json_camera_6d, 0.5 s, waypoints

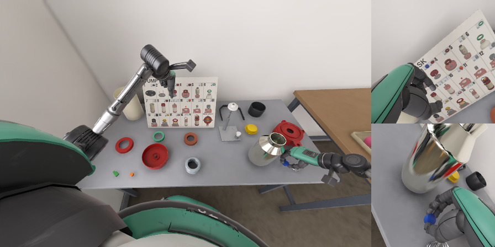R 489 191 598, 4 61 79, -53 -66 53, 15, tips 15 31 124, 24 60 125, 6 61 125, -10 41 57, -22 41 51. L -61 -141 567, 2 62 78, -5 78 -62, 12, tips 15 -28 125, 15 -66 125, 6 -44 74, -10 -40 66, -22 -39 59. Base. Head 19 48. Camera 1343, -2 -61 -79
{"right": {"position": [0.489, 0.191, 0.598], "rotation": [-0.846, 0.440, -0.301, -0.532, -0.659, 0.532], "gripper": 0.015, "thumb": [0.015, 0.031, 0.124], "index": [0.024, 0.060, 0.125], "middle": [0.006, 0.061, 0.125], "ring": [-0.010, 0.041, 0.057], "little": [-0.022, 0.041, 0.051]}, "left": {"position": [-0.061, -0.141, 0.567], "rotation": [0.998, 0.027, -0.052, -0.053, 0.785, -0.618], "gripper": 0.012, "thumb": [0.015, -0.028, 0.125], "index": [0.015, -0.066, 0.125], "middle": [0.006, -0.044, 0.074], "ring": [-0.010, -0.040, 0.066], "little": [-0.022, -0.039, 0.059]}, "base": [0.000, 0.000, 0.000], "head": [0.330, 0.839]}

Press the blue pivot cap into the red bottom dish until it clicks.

{"right": {"position": [0.488, 0.160, 0.558], "rotation": [-0.846, 0.440, -0.300, -0.532, -0.659, 0.532], "gripper": 0.000, "thumb": [0.018, 0.057, 0.114], "index": [0.021, 0.046, 0.120], "middle": [0.005, 0.048, 0.119], "ring": [-0.011, 0.042, 0.056], "little": [-0.021, 0.041, 0.051]}, "left": {"position": [-0.059, -0.141, 0.567], "rotation": [0.998, 0.021, -0.059, -0.053, 0.785, -0.617], "gripper": 0.012, "thumb": [0.016, -0.028, 0.124], "index": [0.015, -0.066, 0.125], "middle": [0.006, -0.044, 0.074], "ring": [-0.010, -0.040, 0.066], "little": [-0.021, -0.039, 0.059]}, "base": [0.000, 0.000, 0.000], "head": [0.330, 0.839]}
